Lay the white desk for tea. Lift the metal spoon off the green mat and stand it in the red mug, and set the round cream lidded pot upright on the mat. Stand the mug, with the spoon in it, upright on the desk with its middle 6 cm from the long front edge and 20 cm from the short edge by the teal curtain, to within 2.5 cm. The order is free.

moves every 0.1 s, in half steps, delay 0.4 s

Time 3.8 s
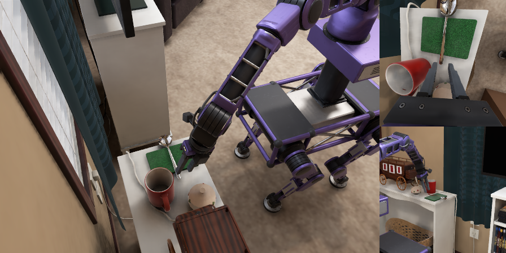C550 R492697373470595504589527537028e565599429

R489512504484500489500
R485520505484502491500
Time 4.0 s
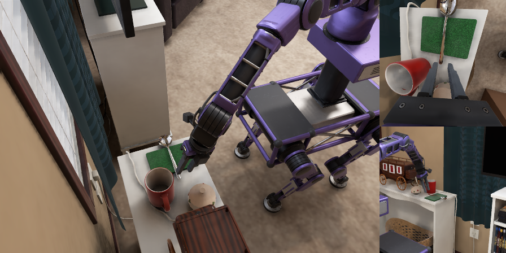C550 R492697373470595504589527537023e565599429

R488528500491502494500
R492530500
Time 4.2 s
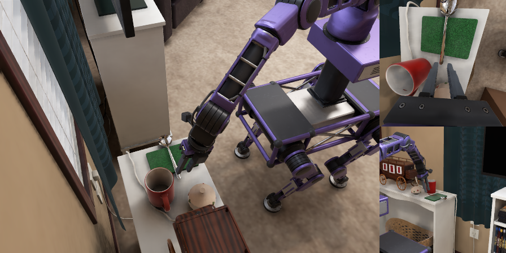C550 R492698373472596502589526536023e565599430

R494526499498500498500
R495516497
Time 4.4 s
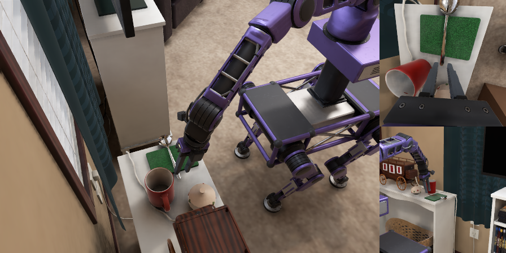C550 R490699374476597495591524534023e562600433

R498510498
hold
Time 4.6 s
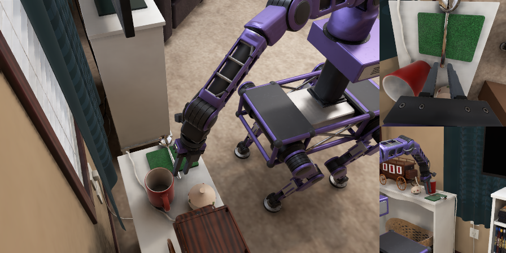C550 R489702374478597493591523533023e561604434

hold
hold
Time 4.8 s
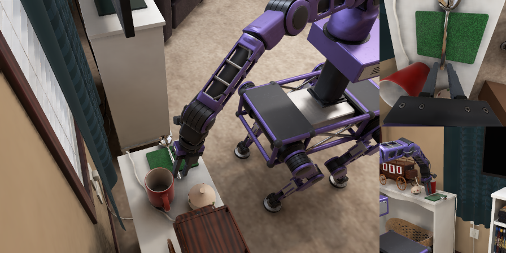C550 R489705374478597493591523533023e560607434

R500502500500500500477
hold
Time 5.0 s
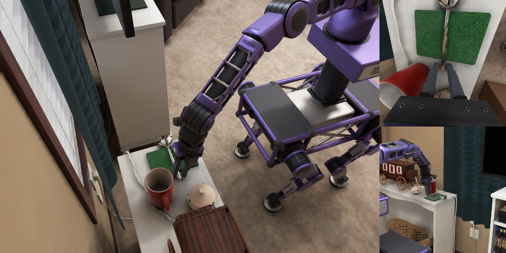C550 R488706374478597492591523533023e560609434

hold
hold
hold
